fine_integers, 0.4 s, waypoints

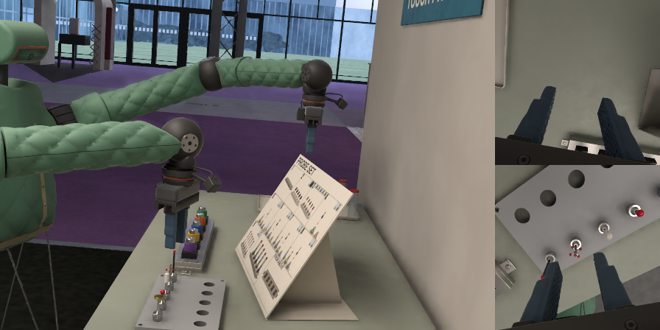R 763 -309 967, 0 1 -100, 0 -100 -1, 34. L 873 328 1093, 0 0 -100, 30 -95 0, 46. Base. Camera 1300 -1466 1375, -32 93 -19, 94 34 8
76348,-30925,96727,-31338,51,23,3442,87270,32797,109277,31043,4808,-20,4583,0,0,0

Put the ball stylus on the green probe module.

78290,-38863,93183,-31350,-1323,-8,3442,87297,32694,109282,31090,4952,74,4583,-5,-4,7
